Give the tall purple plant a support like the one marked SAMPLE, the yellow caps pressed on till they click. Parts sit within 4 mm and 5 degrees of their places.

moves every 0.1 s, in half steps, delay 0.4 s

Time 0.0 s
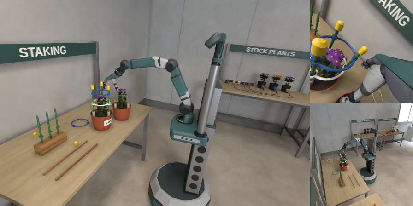C522 R418609576500600500402500522096t515488623i521606624m504606625e533548554

hold
Rm500498500
Ri498500500m500481499
Ri496500500m500456485
Ri495500500m501446462
Rm502461457
Ri498500500m502484470
Rm501496488
Rm500499494
Rt500501500i500499500m500500496
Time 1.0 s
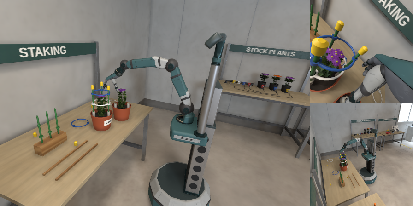C522 R418609576500600500402500522079t515488623i517606624m505560608e533548554

R501492507497506503500t500512501i500489501m500500497
R503482520491518506500t500513501i500487501
R504474530487526510500t500513499i500486495
R505470534484530512500t500511493i500486487
R506466535484530512500t500513485i500487484
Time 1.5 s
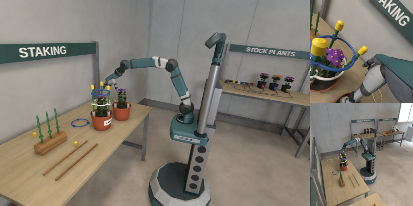C522 R418609576500600500402500522071t515488623i516605624m506544577e533548554

R506466535484530512500t501510485i501490489
R505468537483530514500t501511489i501491495
R506468538483530514500t500502498i500501500
R508468537483530514500t500508497i501495497m500500497
R506468538483530514500t500504499i500497499m500500499
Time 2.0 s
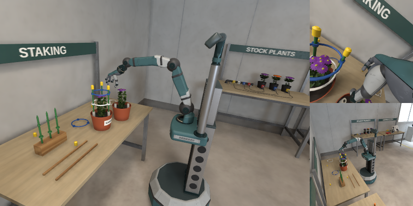C522 R419602583490599489410496544036t516510617i516580613m506544575e537547555

R506468535483528514500m500500501
R508468537483528514500t500499500m500500501
R508468537481528515500t501505498i501494498m500500498
R506468538481528515500t501501500i500500501m500500501
R507472533484524515500t500503500i500497500m500500499
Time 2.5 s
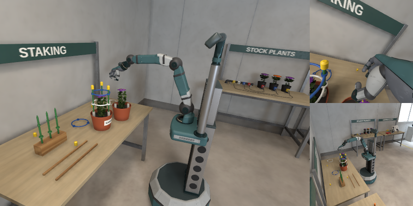C522 R420594591474594479425494566022t516521607i517572607m506544573e541545557

R505478526487520513500t500499501i500503501m500500501
R503486517493512507500i500502500
hold
Rt500499500
R501500501500500500500
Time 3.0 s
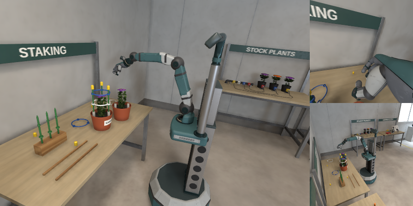C522 R420585600456585473445498584016t517524606i517568607m506543574e544544557

hold
B500500503
B500500510
B500500521
R500500497 B500500533
B500500543
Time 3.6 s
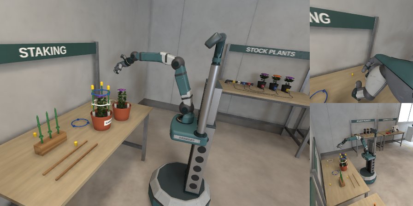C522 R421583603450582472452500588018t517524606i517570607m506544574e545544558

R500500497 B500500551
B500500558
B500500566
B500500572
B500500575
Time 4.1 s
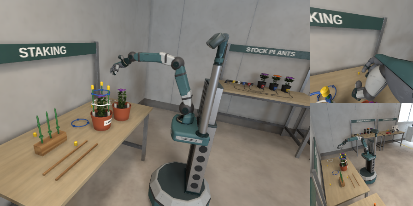C522 R417583590452582469445500584018t517523606i517570607m506544574e543544554

R500500500 B500500578
R500500497 B500500581
B500500581
B500500578
B500500575
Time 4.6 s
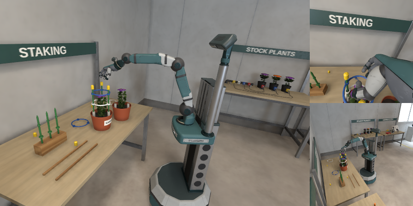C522 R410583543462582457425500566018t517523606i517570607m506544574e542544543

B500500571
R500500500 B500500566
B500500559
R499500501 B500500551
B500500541
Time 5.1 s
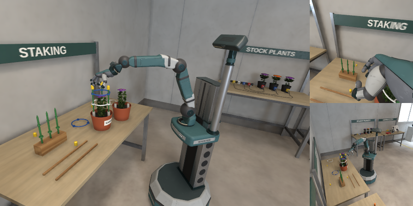C522 R418583491476582448409500541018t517523606i517570607m506544574e544544530

B500500532
R500500503 B500500522
B500500511
B504500504
B513500504
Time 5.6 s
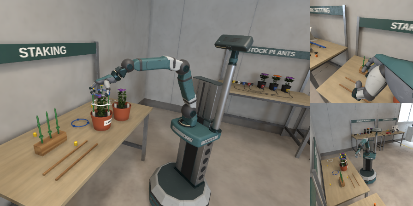C522 R431583460487582444403500523018t517523606i517570607m506544574e547544521

B525500507
B537500511
B547501515
B555501519
B561501519
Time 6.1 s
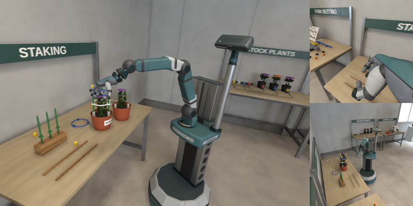C522 R435582450490582443401500517018t517523606i517570607m506544574e547544518

R499500501 B564501519
R499500499 B564501521
B562501520
B557501518
R499500501 B548501516
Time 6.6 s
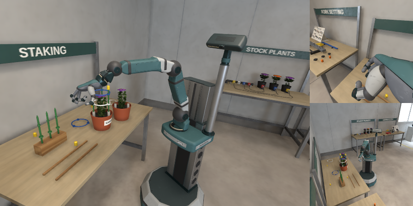C522 R420583424493582443401500511018t517523606i517570607m506544574e528544499

B538501512
B527500508
B515500503
hold
hold
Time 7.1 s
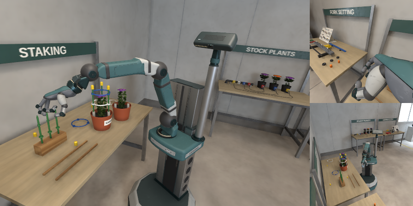C522 R404583392498582443400500504018t517523606i517570607m506544574e507544475

hold
hold
R487510532500506500500t500501500
R475518566501512499500t500503499i500497499m500500499
R466520586503514500500t500501500i499500500m500500501
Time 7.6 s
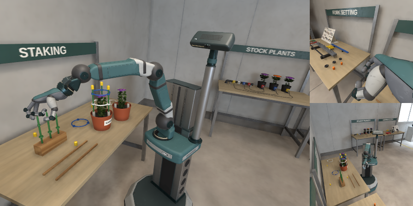C522 R401582385498582443400500503018t517523606i517570607m506544574e502544469

R462522590503516500500i500500501m500500501
R460526594503516500500
R460526597503518500500
R462526598503518500500
R460524597503518500500
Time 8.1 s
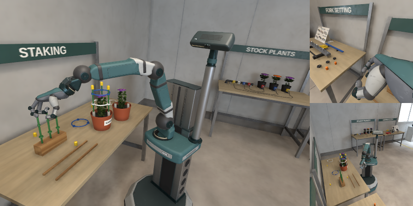C522 R396586396495582444400500509016t517525606i517569607m506543574e503543472

R460524597503518500500
R459526598503518500500
R460526597503518500500
R462526598504516499500
R462524598504516499500
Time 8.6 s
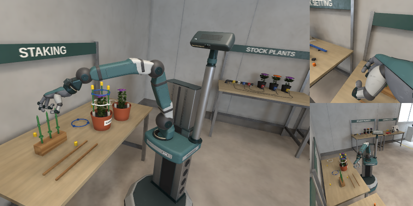C522 R386593421486583446403500525017t517525606i517570608m506544575e503542477

R460524597501518499500
R459526598501518499500
R462524598503516500500
R463526597503516500500
R463528597503516500500
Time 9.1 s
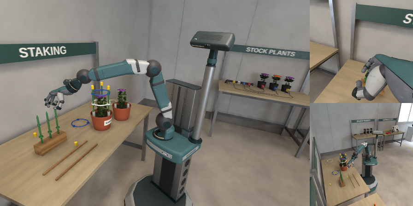C522 R376599444480585451408500538017t517525606i517570608m506544575e499543481

R460530597503516500500
R462534596503514500500
R465538593501514499500
R467542587501514499500
R475542569503510500500
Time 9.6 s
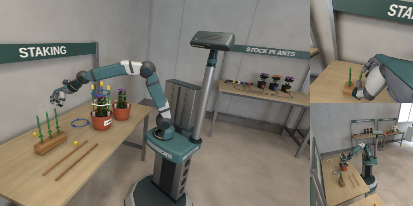C522 R366606469473585456415500552017t517525606i517570608m506544575e491546485

R484536546501506501500
R493522524
hold
hold
hold
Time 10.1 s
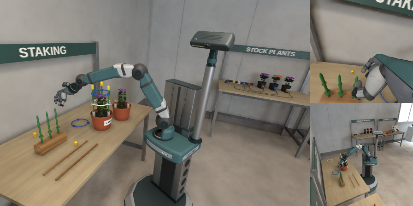C522 R355617493469587461422500563017t517525606i517570608m506544575e481552490

hold
hold
R494522491500498500500t500501500i500498499
R490544484t501506498i501493497m500500498
R488548481499496499500t500502499i500498499m500500499
R489538483t501507498i501494498m500500498
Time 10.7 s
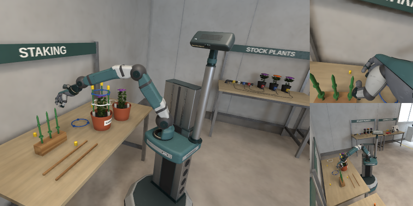C522 R354620496468587462423500564017t517525606i517570608m506544575e480553491

R490530487500498500500t500499501i500499501m500500501
R492524489500498500500t500504499i501495499m500500498
R496512493t500498501i500500501m500500501
Ri499502501
Rm500500502
